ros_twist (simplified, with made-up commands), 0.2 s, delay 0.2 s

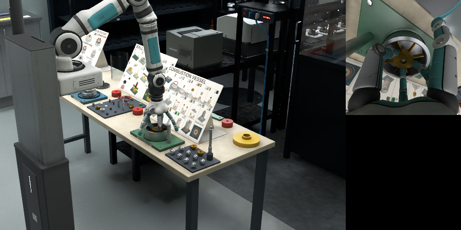R 450 -101 906, 0 0 -100, 40 92 0, 41, tips 0 -27 146, 89 -29 145, 17 23 146, -18 23 146, -90 -29 145. Base. Camera -778 -1733 1855, 58 71 -40, 78 -63 1

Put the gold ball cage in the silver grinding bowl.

twist: {linear: {x: -0.002, y: 0.002, z: -0.004}, angular: {x: 0.00, y: 0.00, z: 0.00}}
gripper: {position: 0.026}
thumb: {thumb_x: 0.000, thumb_y: 0.000, thumb_z: 0.000}
index: {index_x: 0.000, index_y: 0.000, index_z: 0.000}
middle: {middle_x: 0.000, middle_y: 0.000, middle_z: 0.000}
ring: {ring_x: 0.000, ring_y: 0.000, ring_z: 0.000}
little: {little_x: 0.000, little_y: 0.000, little_z: 0.000}
cmd_vel: {linear: {x: 0.000, y: 0.000}, angular: {z: 0.00}}
